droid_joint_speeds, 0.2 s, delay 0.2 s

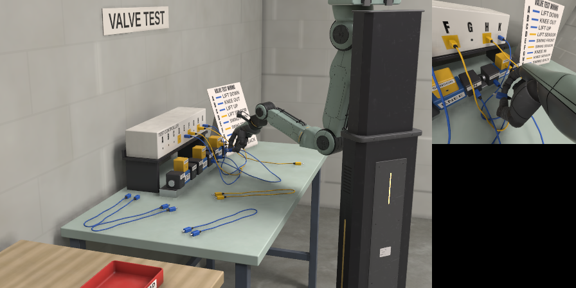R joints -20 4 105 -1 -66 40, 595 225 93, 6 41 -91, 98 -20 -2, 1, tips 22 41 128, 28 68 131, 8 55 75, -13 52 67. Torso joints 733. Base. Camera -1644 1250 748, 89 -38 -24, -39 -92 -1

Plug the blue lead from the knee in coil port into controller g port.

[-0.37, 0.59, -0.33, -0.70, -0.57, 0.96, 1.00, 0.000, 0.000, 0.000, 0.000, 0.000, 0.000, 0.000, 0.000, 0.000, 0.000, 0.000, 0.000, 0.000, 0.000, 0.000, 0.00]
